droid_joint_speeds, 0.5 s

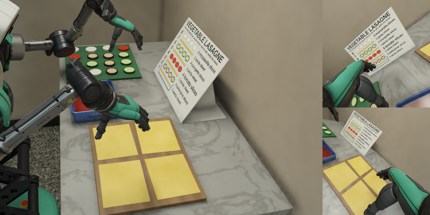R joints 48 99 -4 105 114 -80 4, 451 -385 229, -5 16 -99, 96 27 -1, 96, tips 15 -12 123, 21 106 124, 4 106 125, -13 107 122, -28 104 102. L joints 88 23 -34 99 42 -115 39, 582 128 210, 0 0 -100, -100 0 0, 96, tips 15 12 123, 21 -106 124, 4 -106 125, -13 -107 122, -28 -104 102. Torso joints 155. Base. Camera 317 -1045 771, 28 77 -57, 95 -30 6

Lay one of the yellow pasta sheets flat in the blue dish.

[0.78, -0.55, -0.93, 0.01, 0.06, 0.00, -0.62, 0.00, 0.000, 0.000, 0.000, 0.000, 0.000, 0.000, 0.000, 0.000, 0.000, 0.000, 0.000, 0.000, 0.000, 0.000, 0.000, -0.01, 0.00, 0.00, 0.00, 0.00, 0.01, 0.00, 0.00, 0.000, 0.000, 0.000, 0.000, 0.000, 0.000, 0.000, 0.000, 0.000, 0.000, 0.000, 0.000, 0.000, 0.000, 0.000, 0.002, 0.000, 0.000, 0.000]
